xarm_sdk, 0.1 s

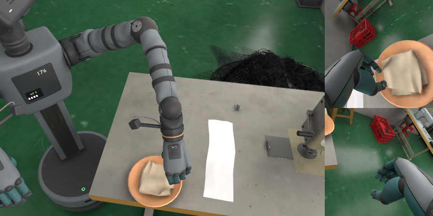R 410 -161 143, 0 0 -100, 100 0 0, 28, tips 15 25 124, 21 68 125, 4 68 125, -12 68 122, -28 71 109. L 575 195 45, 2 5 -100, -86 51 1, 12, tips 15 -28 124, 15 -65 126, 6 -44 75, -10 -40 66, -21 -39 60. Camera 828 -33 782, -51 38 -77, 60 80 1
right.set_servo_cartesian([410.1, -161.2, 143.0, 180.0, 0.0, 90.0])
right.set_gripper_position(248)
right.move_thumb(14.8, 25.4, 124.4)
right.move_index(20.9, 68.4, 125.0)
right.move_middle(3.8, 68.4, 125.2)
right.move_ring(-12.2, 68.2, 121.8)
right.move_little(-27.8, 70.8, 109.4)
left.set_servo_cartesian([575.3, 194.8, 45.2, 179.3, 3.1, -120.5])
left.set_gripper_position(105)
left.move_thumb(15.0, -27.5, 124.3)
left.move_index(14.9, -65.2, 125.6)
left.move_middle(6.4, -43.6, 74.6)
left.move_ring(-10.0, -40.5, 66.3)
left.move_little(-20.7, -39.0, 59.6)

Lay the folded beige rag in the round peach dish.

right.set_servo_cartesian([410.1, -161.4, 142.8, 180.0, 0.0, 90.0])
right.set_gripper_position(250)
right.move_thumb(14.8, 25.5, 124.4)
right.move_index(21.4, 68.7, 125.4)
right.move_middle(4.5, 68.7, 125.0)
right.move_little(-27.7, 71.0, 109.4)
left.set_servo_cartesian([575.5, 194.3, 27.2, 178.9, 3.1, -120.3])
left.set_gripper_position(104)
left.move_thumb(15.0, -27.3, 124.4)
left.move_index(14.4, -65.3, 125.6)
left.move_middle(6.3, -43.9, 74.6)
left.move_ring(-10.1, -40.6, 65.8)
left.move_little(-20.7, -39.2, 59.4)
